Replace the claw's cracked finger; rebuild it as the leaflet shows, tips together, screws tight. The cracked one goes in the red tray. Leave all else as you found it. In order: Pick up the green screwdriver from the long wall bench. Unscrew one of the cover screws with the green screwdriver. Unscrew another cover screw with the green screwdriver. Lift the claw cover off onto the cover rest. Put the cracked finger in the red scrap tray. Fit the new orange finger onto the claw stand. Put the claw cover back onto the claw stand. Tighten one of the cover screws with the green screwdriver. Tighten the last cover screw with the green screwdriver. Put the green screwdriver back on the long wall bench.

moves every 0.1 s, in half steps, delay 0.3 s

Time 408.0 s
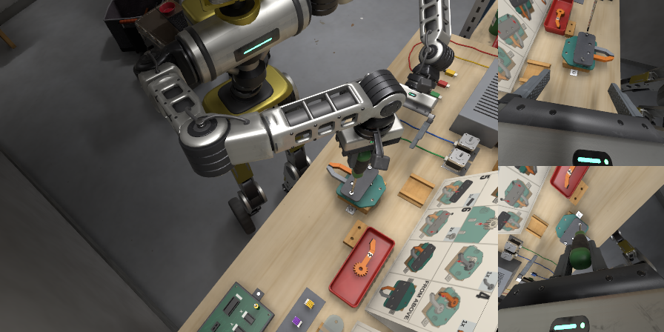C561 R538667337498600500405498468029e469613321 L566696370452565441423500563110e595634470

R498500499499426502500
R498500499499458502500
hold
hold
hold
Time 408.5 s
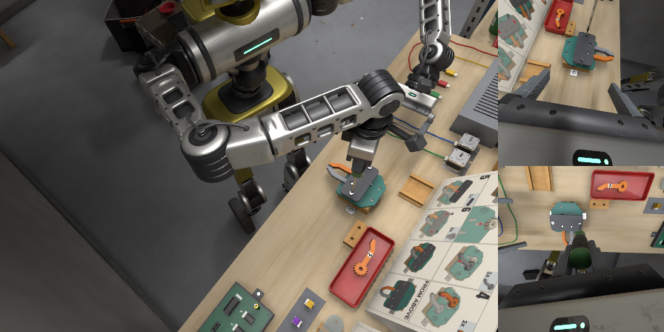C561 R538667337498600499463498407029e469617320 L566696370452565441423500563110e595634470

R502502501500516500500
R502504501500528500500e499494502
R501510503500520500500e500498500
R499516502500516500500e499504497
R500512500501552498500
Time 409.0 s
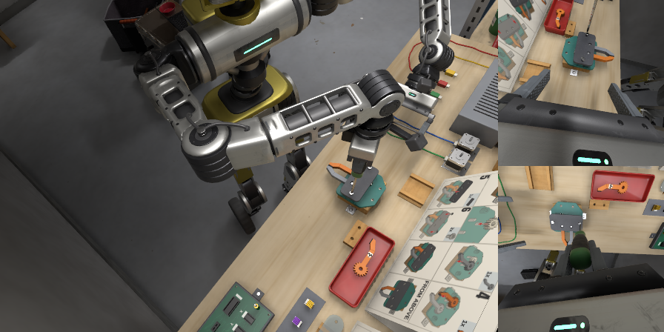C561 R538667337498600499459498409029e469617320 L566696370452565441423500563110e595634470

R503508499500594500500
R504510500500616500500
R502510501500620500500
R503510499501622498500e497488503
R503510499500622500500
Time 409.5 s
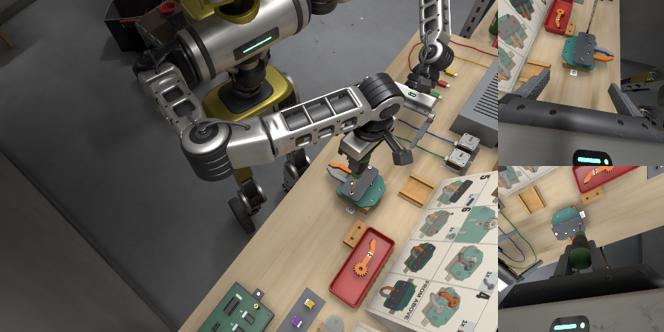C561 R538669337498600500419498442029e469616320 L566696370452565441423500563110e595633470

R503510497500622500500
R503510499498622499500
R502510496498622499500
R502508496500622500500
R502510496500622500500
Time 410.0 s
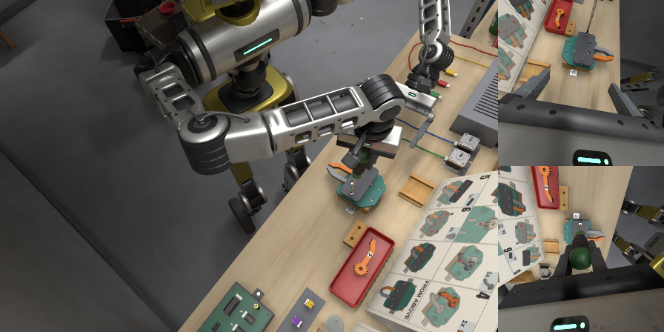C561 R539669337499600502412499547029e469613321 L566695370452565441423500563110e595634470

R501510498500622500500
R499510497498622499500e498478506
R499510497500622500500e499476508
R499510497500622500500e499478508
R498510499500622500500e501480509
